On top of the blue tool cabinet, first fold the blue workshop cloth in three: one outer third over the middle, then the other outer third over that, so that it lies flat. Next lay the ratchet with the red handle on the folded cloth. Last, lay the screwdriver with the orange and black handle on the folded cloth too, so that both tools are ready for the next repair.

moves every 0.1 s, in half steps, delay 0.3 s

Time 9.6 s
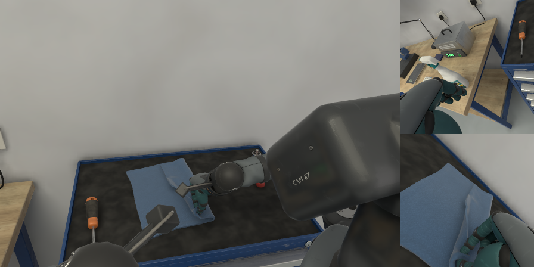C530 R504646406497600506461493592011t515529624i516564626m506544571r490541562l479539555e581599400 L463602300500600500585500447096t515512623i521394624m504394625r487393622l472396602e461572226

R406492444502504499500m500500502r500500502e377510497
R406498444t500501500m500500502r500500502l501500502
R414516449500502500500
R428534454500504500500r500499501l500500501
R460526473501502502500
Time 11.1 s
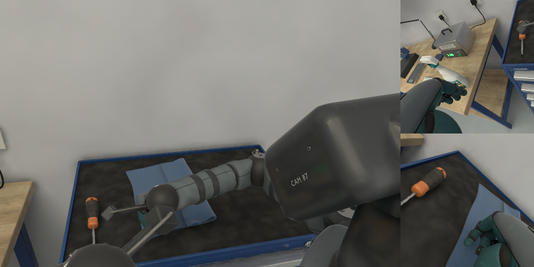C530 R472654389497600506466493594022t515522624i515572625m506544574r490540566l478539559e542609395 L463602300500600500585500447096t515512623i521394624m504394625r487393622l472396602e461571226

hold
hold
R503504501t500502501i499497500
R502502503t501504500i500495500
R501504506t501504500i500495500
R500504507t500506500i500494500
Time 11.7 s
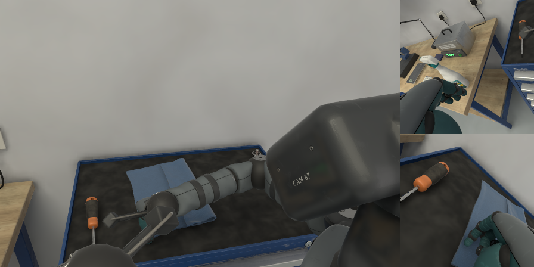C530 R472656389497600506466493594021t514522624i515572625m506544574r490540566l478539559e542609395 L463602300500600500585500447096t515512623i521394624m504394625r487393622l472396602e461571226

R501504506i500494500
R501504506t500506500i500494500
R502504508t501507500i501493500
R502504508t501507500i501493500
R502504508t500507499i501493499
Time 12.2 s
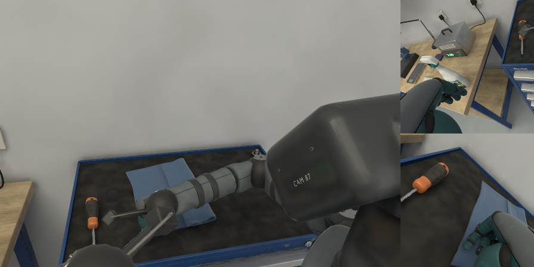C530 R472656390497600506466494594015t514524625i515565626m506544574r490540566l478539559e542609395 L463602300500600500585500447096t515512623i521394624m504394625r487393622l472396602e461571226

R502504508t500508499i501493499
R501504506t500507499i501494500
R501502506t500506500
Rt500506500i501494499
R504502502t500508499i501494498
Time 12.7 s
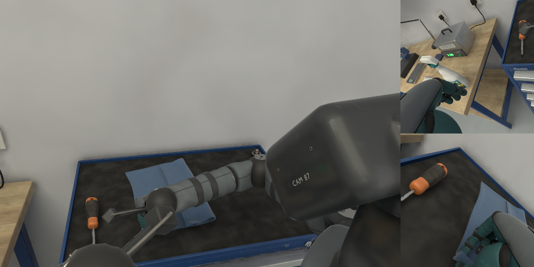C530 R471656392497600506466493594003t515532625i516555626m506544574r490540566l478539559e543609395 L463602300500600500585500447096t515512623i521394624m504394625r487393622l472396602e460571226

R505494504t500510499
R511482510t500507498i500498499
R523470531t502516495i502487496m500499499r500500499l501500499
R535468547t503526489i504475489m500500497r500500497l501500497
R527480533t504533485i506469484m500500497
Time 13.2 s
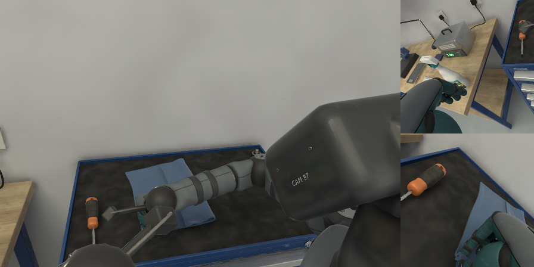C530 R472654394497600506466493594000t514535626i517554626m506544574r490540566l478539559e544608396 L463602300500600500585500447096t515512623i521394624m504394625r487393622l472396602e461571226

R511492510m500500497r500500497l501500497
Rm500500497r500500497
Rm500500497r500500497l501501498
Rm500500497r500500497l500500498
Rm500500497r500500497l500500498
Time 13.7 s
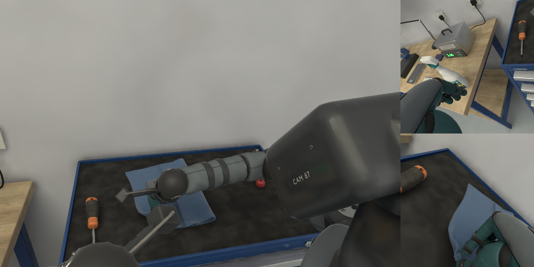C530 R477650401497600506466493594000t514535625i517551625m506544571r490540563l479539556e550606398 L463601300500600500585500447096t515512623i521394624m504394625r487393622l472396602e461571226

R504500500m500500497l500500498
Rm500500497r500501498l500501498
R504500500m500500497
Rm500501498l500501499
Rr499501499l500501499
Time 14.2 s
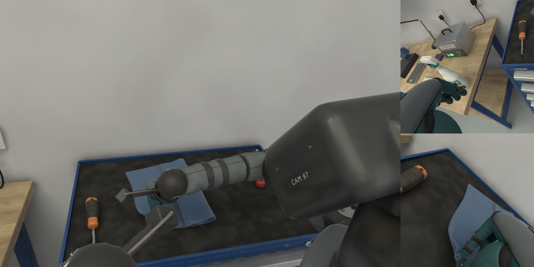C530 R477650401497600506466493594000t514535625i517551625m506544566r490540558l479539553e550606398 L463602300500600500585500447096t515512623i521394624m504394625r487393622l472396602e461571226

R502500499m500501499
Rr500501499l500501499
Rr500501499
Rr500502499
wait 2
R529496525
R555494549
R570494554
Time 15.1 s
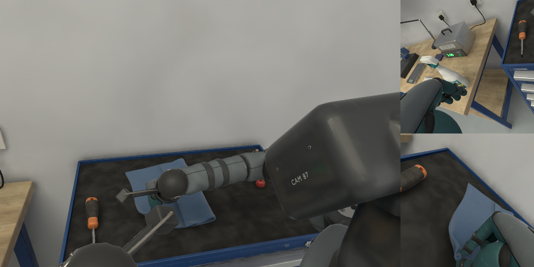C530 R477650401497600506466493594000t514535625i517551625m506545562r490543556l478542550e550606398 L463602300500600500585500447096t515512623i521394624m504394625r487393622l472396602e461571226

R575494544e578478509
R580496524
R580496506
R574494479
R562494456
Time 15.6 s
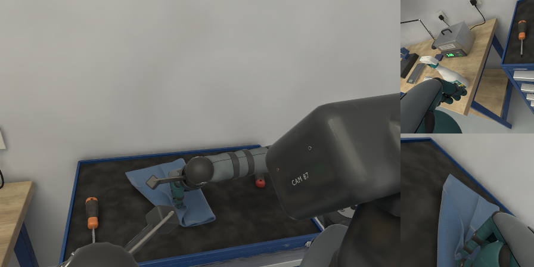C530 R495649413497600506466493594000t514535625i517551625m506545562r490543556l478542550e572601401 L463602300500600500585500447096t515512623i521394624m504394625r487393622l472396602e461572226

R531502451
R501512460
R493510476
hold
hold
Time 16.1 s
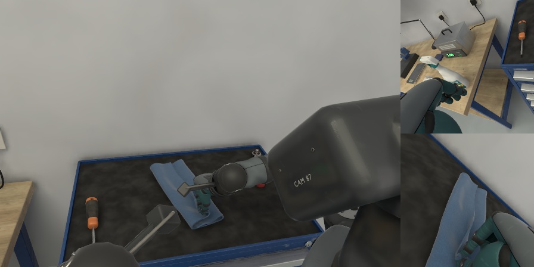C530 R508649404497600506466493594000t514535625i517551625m506545562r490543556l478542550e583599400 L463601300500600500585500447096t515512623i521394624m504394625r487393622l472396602e461572226

hold
R503496498t504532486i506472485
Rt503522491i504482492m500499503r500499502l500499501
R503494501t501503497i500504499m500498507r500499504l501498505
R505488501t500489499i498521501m500499506r500497507l501497506
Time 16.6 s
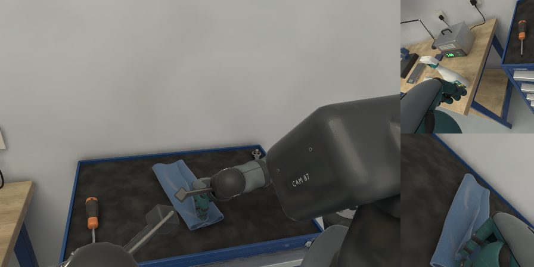C530 R507650403497600506466493594000t514535625i517551625m506545562r490543556l478542550e580600400 L463602300500600500585500447096t515512623i521394624m504394625r487393622l472396602e461572226

R508464505t501487499i499521499m500499508r500498507l500499507
R511438514t501486500i499518499m500500505r500499505l500500504
R522430533t500494500i499506499m500500503l500500503
R533436548t500499500i500500501m500501502r500500502
R525462534i500498501m500500501r500500501
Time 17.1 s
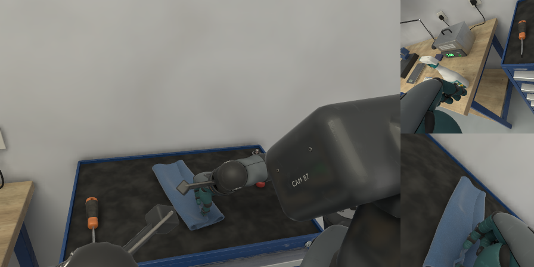C530 R508642405497600506466493594020t515523624i515572625m506543573r490540565l478539558e583598400 L463602300500600500585500447096t515512623i521394624m504394625r487393622l472396602e461572226

hold
hold
hold
hold
hold
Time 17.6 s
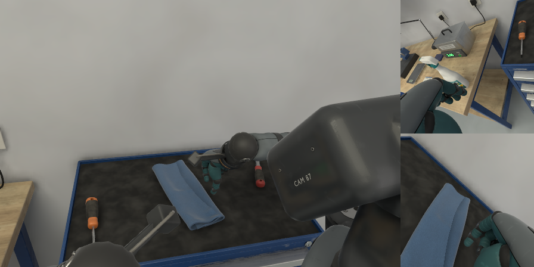C530 R513633412497600506466493594022t515521624i515572626m506543574r490540566l478539560e589594398 L463602300500600500585500447096t515512623i521394624m504394625r487393622l472396602e461572226

hold
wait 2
R520500521505486497500t500499501i500501500
R538502545509472492500
R546504554509466492500t500499500
R545504552510466494500
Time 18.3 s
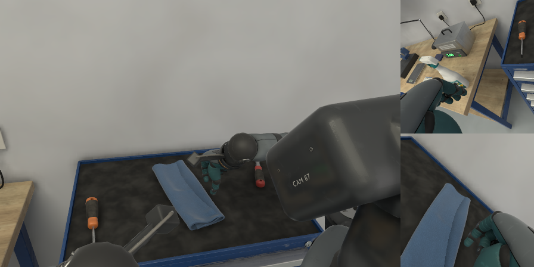C530 R513633412497600506466493594022t515521624i515572626m506543574r490540566l478539560e589594398 L463602300500600500585500447096t515512623i521394624m504394625r487393622l472396602e461572226

R545502552510468494500
R542504552509468492500
R542504552511466491500
R542504552512466493500
R544502550512466493500
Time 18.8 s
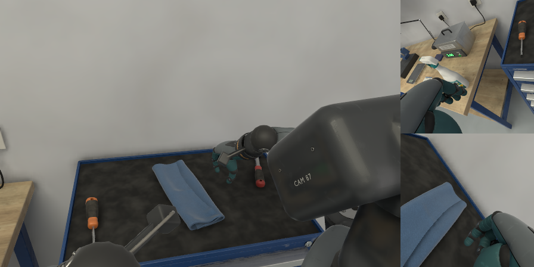C530 R525634428502599516437489577023t515520624i515573626m506543574r490540566l478539560e608589388 L463601300500600500585500447096t515512623i521394624m504394625r487393622l472396602e461572226

R544502550509466492500e513502490
R545504552509466492500
R542504552512466493500
R543506549514468492500
R543506549511468491500
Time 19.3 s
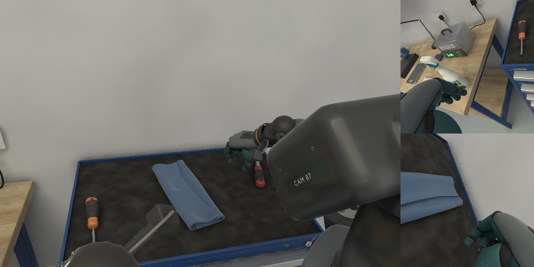C530 R536636442502597524417489554023t515520624i515573626m506543574r490540566l478539560e613587384 L463601300500600500585500447096t515512623i521394624m504394625r487393622l472396602e460571226

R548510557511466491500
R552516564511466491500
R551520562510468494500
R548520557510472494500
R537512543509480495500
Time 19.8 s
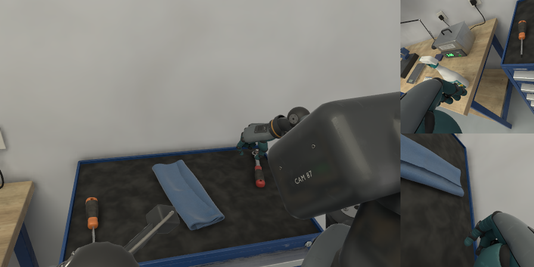C530 R549638458500594534403491524023t515520624i515573626m506543574r490540566l478539560e611589385 L463602300500600500585500447096t515512623i521394624m504394625r487393622l472396602e460571226

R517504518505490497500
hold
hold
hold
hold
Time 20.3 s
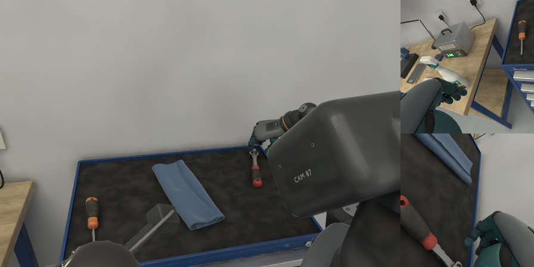C530 R559642472496591540400495502023t515520624i515573626m506543574r490540566l478539560e602592392 L463602301500600500585500447096t515512623i521394624m504394625r487393622l472396602e461572226

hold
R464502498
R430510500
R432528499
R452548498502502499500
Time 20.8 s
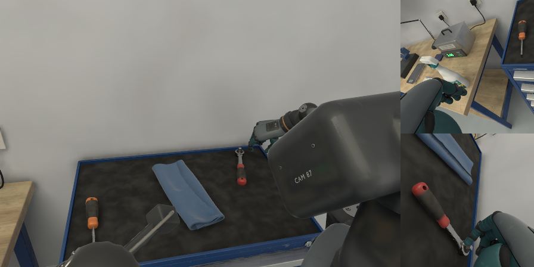C530 R559642472496591541400495503023t515520624i515573626m506543574r490540566l478539560e602592392 L463602300500600500585500447096t515512623i521394624m504394625r487393622l472396602e461571226

R477554497
R495548496
R502526496
hold
R501500497
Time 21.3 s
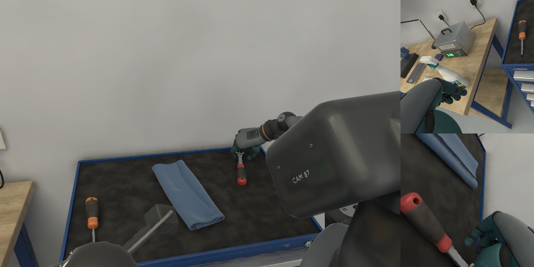C530 R545654473498591541400496503023t515520624i515573626m506543574r490540566l478539560e594595396 L463602300500600500585500447096t515512623i521394624m504394625r487393622l472396602e461571226

hold
R500498496
hold
R501498497
Rt500503500i500496500
